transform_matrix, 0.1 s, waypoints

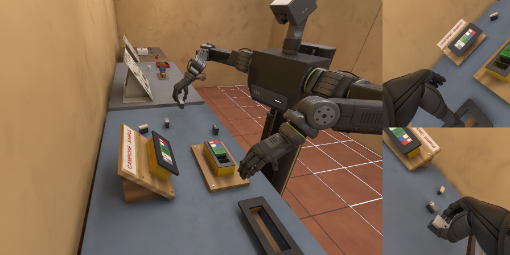R 393 -317 124, -1 -1 -100, 99 -15 0, 16, tips 13 24 104, 20 53 105, 6 53 105, -8 35 47, -18 35 43. L 500 280 172, 0 0 -100, -91 41 0, 81, tips 13 10 103, 18 -89 104, 3 -90 105, -11 -90 102, -24 -88 86. Base. Camera 888 514 539, -49 -71 -51, -84 54 4
right matrix: 0.147 0.989 -0.006 0.393 0.989 -0.147 -0.005 -0.317 -0.006 -0.005 -1.000 0.124; gripper: 0.016; thumb: 0.013 0.024 0.104; index: 0.020 0.053 0.105; middle: 0.006 0.053 0.105; ring: -0.008 0.035 0.047; little: -0.018 0.035 0.043
left matrix: -0.408 -0.913 -0.001 0.500 -0.913 0.408 0.001 0.280 -0.001 0.002 -1.000 0.172; gripper: 0.081; thumb: 0.013 0.010 0.103; index: 0.018 -0.089 0.104; middle: 0.003 -0.090 0.105; ring: -0.011 -0.090 0.102; little: -0.024 -0.088 0.086
base: 0.000 0.000 0.000

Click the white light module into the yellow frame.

right matrix: -0.083 0.997 -0.002 0.400 0.997 0.083 0.001 -0.255 0.001 -0.002 -1.000 0.129; gripper: 0.002; thumb: 0.015 0.046 0.097; index: 0.018 0.045 0.102; middle: 0.005 0.043 0.101; ring: -0.009 0.035 0.047; little: -0.017 0.034 0.043
left matrix: -0.402 -0.916 -0.001 0.500 -0.916 0.402 0.002 0.280 -0.001 0.002 -1.000 0.172
